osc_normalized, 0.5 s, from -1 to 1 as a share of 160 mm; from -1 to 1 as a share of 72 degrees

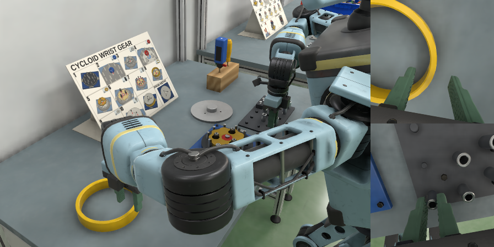R 299 -155 41, 0 0 -100, 0 -100 0, 15. L 458 431 67, 0 0 -100, -100 0 0, 47. Base. Camera 12 855 688, 46 -70 -54, -84 -54 0

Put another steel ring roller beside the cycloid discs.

[0.015, 0.029, 0.301, 0.000, 0.000, 0.000, 1.00, 0.000, 0.000, 0.000, 0.000, 0.000, 0.000, 0.14, 0.000, 0.000, 0.000]
